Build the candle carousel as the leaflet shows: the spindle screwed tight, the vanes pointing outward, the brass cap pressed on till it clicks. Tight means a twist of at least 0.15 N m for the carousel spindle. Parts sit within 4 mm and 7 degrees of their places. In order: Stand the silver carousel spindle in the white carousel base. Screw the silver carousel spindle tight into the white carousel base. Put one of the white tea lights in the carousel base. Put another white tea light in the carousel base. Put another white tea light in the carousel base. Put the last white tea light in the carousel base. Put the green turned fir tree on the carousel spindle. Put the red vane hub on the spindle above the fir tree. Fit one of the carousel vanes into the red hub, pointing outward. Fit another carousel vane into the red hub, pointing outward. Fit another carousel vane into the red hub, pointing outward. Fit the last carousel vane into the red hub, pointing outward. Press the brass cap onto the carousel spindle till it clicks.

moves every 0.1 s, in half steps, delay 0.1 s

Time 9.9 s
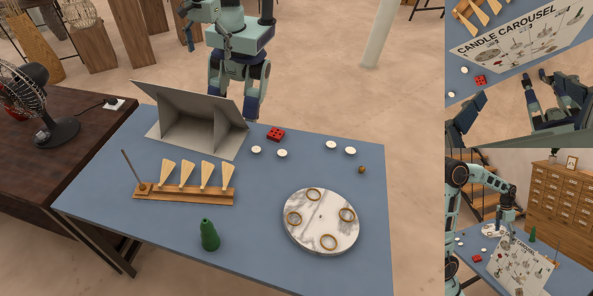C547 R481606463501600500414501551138e497500542

hold
B501501501
B504505502
B508510504
B513515506
B517520509
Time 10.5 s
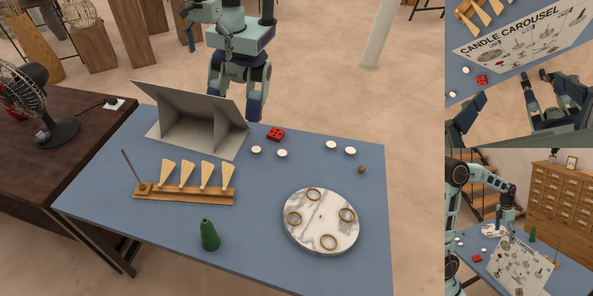C547 R483606460501600500414501551138e499500538

B520524510
B523527512
B526530513
B528533514
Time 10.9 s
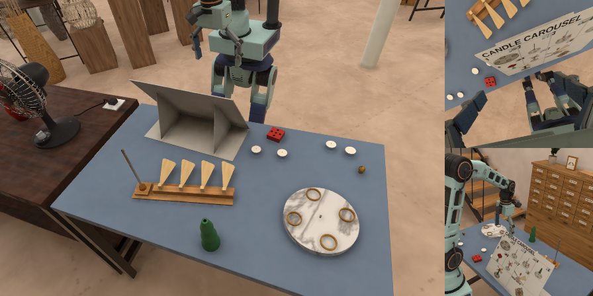C547 R493606443501600500412501547138e505500523

B530535515
B531536516
B531537516
B531538516
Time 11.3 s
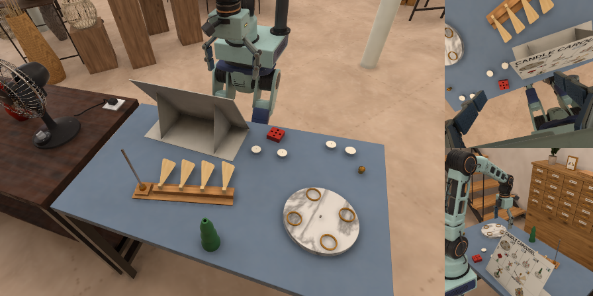C547 R505606423501600500410501543138e514500503

B531538516
B530536516
B528534515
B526531514
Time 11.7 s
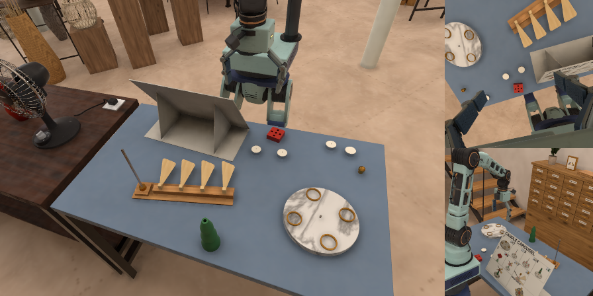C547 R518606406500600500408500539138e524500485

B524528512
B521524510
B517520509
B513516507
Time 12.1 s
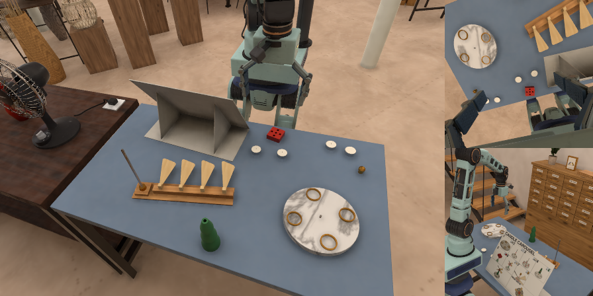C547 R529606392500600500407500536138e532500472

B509511505
B506506503
hold
hold
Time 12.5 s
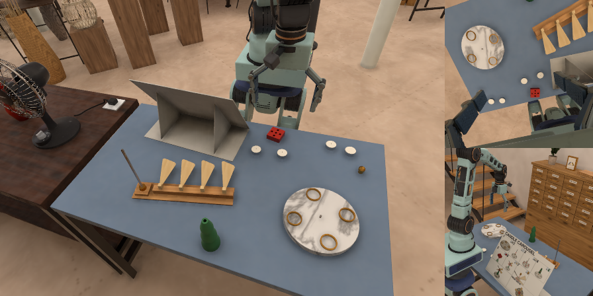C547 R533606387500600500406500535138e534500468

hold
hold
hold
R488506501
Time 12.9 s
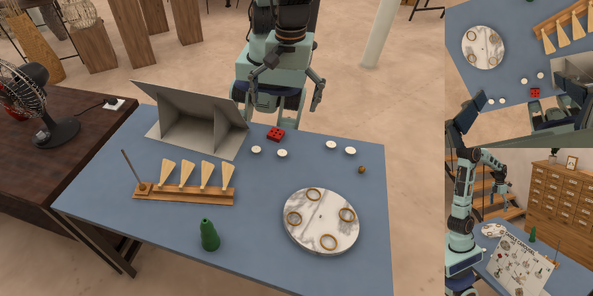C547 R533606388501600500406501535138e534500468

R472512502
R448522502500502500500
R428530502500504500500
R411536503500504500500
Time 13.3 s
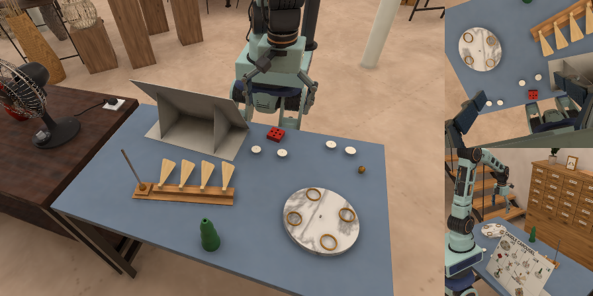C547 R525610388501600500407501536138e532501466

R400538502500504500460
R398540502500506500460
R396542499500510502460
R396542501500508502460
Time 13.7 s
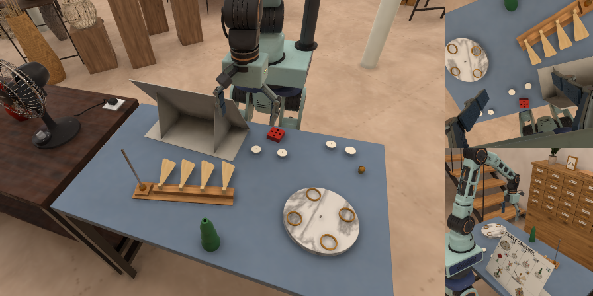C547 R500619388501600500409501540114e527503458

R397540504498506502460
R395540503498504502460
R393542503500502502460
R398542502500502502470
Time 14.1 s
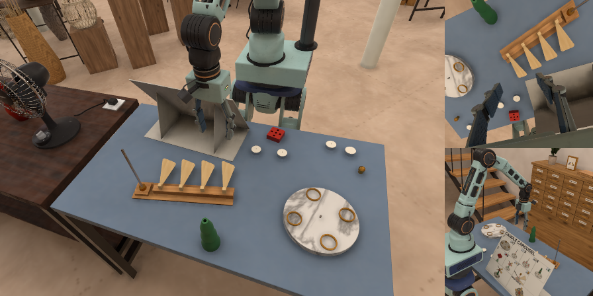C547 R478628389501600500410501543056e518508449

R397540504
R397540504498502500500
R397540504
R395542505500502502500
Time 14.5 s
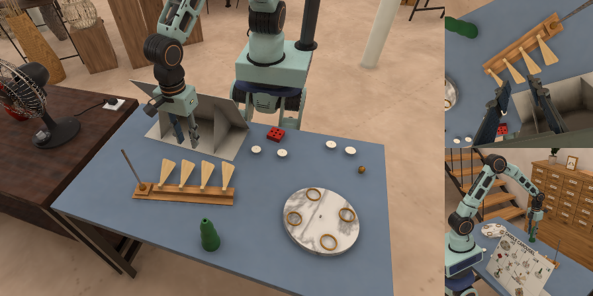C547 R455637389502600500410502544040e505517441

R397544506
R398544502500502502500
R400542500
R408538498498502502500
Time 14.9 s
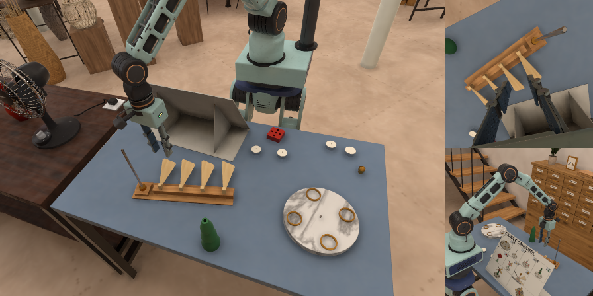C547 R435646390502600501411501545040e490529436

R420532497
R442524495
R466516493500502502500
R484508495
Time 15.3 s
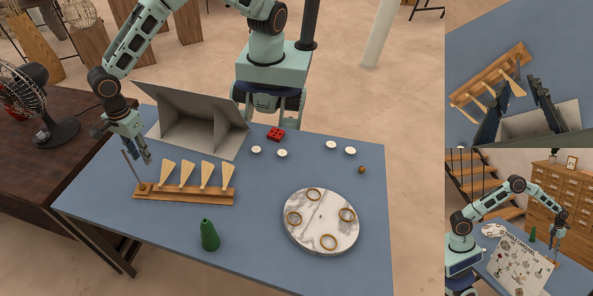C547 R419652389502600500411501546040e481539434

hold
hold
hold
R497502494
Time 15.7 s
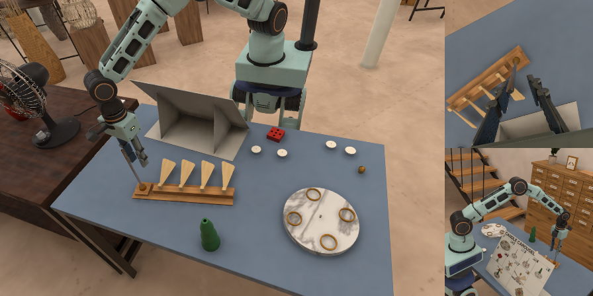C547 R419653389501600500412501547040e481539434

R493504485500500502482
R488504475
R485504469
R484506471
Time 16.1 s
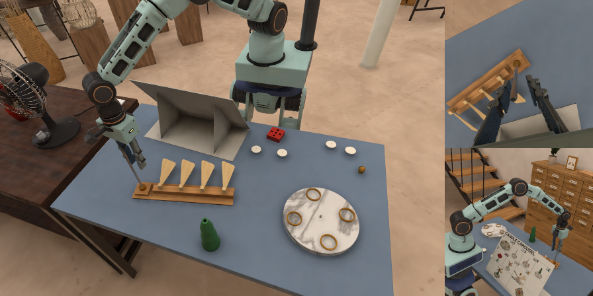C547 R417653385500600500412500547024e480543431

R490504479
R495500490498500500500
hold
hold
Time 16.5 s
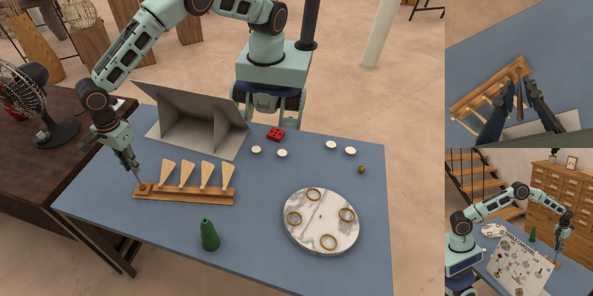C547 R415654381500600500412500547022e478546430

R500500500500500500478
hold
hold
hold
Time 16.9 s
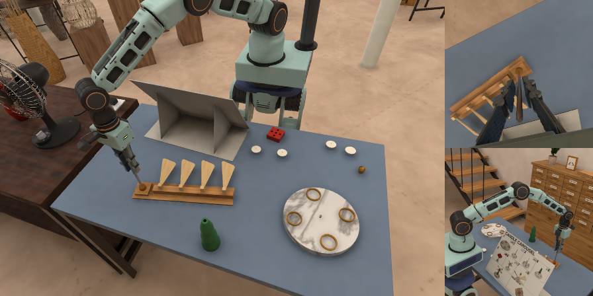C547 R415654381501600500412501547010e478546430

hold
hold
R500498500
R500492500
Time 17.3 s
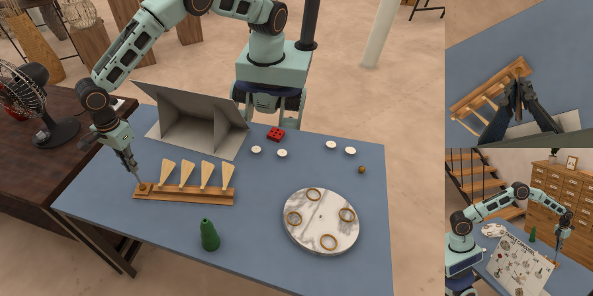C547 R415654381501600500412501547007e478546430

R500480502
R498464502
R498454500
R498460498
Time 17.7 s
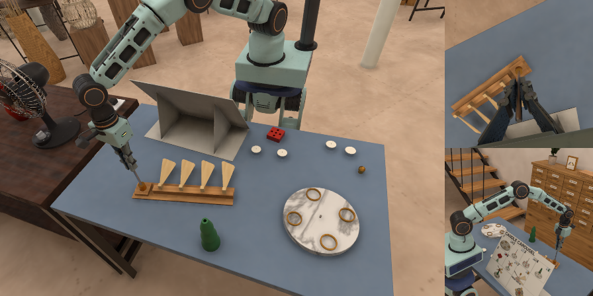C547 R415649382500600500412501547007e479543431

R500472498
R500488500
hold
hold
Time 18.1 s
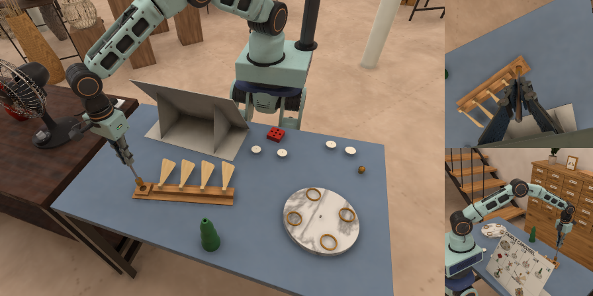C547 R415644381501600500412501547007e480542432

hold
R510492497500496500500
R520486496500492500500
R539476491500484500500
